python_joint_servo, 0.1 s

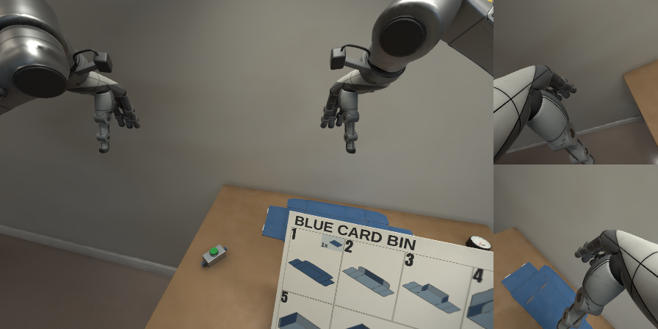R joints 82 64 -39 104 -106 100 -128, 591 -200 1220, 0 0 -100, 100 0 0, 104, tips 9 -10 133, 25 112 135, 7 113 135, -11 113 131. L joints 71 70 -34 123 74 -99 62, 610 271 1214, 0 0 -100, -100 0 0, 104, tips 9 10 133, 25 -112 135, 6 -113 135, -11 -113 131. Torso joints 708. Base. Head -1 32. Camera 146 -3 1428, 84 -1 -54, -1 -100 0
right.servo_j([1.439, 1.122, -0.675, 1.813, -1.845, 1.750, -2.238])
right.gripper.move(0.104)
right.move_thumb(0.009, -0.010, 0.133)
right.move_index(0.025, 0.112, 0.135)
right.move_middle(0.007, 0.113, 0.135)
right.move_ring(-0.011, 0.113, 0.131)
left.servo_j([1.234, 1.224, -0.596, 2.141, 1.296, -1.721, 1.082])
left.gripper.move(0.104)
left.move_thumb(0.009, 0.010, 0.133)
left.move_index(0.025, -0.112, 0.135)
left.move_middle(0.006, -0.113, 0.135)
left.move_ring(-0.011, -0.113, 0.131)
torso.move(0.708)
base.move(0.000, 0.000, 0.000)
head.move(-0.010, 0.565)

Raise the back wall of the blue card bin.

right.servo_j([1.441, 1.121, -0.675, 1.815, -1.846, 1.752, -2.235])
left.servo_j([1.232, 1.227, -0.594, 2.142, 1.298, -1.720, 1.081])
base.move(0.005, -0.018, 0.036)
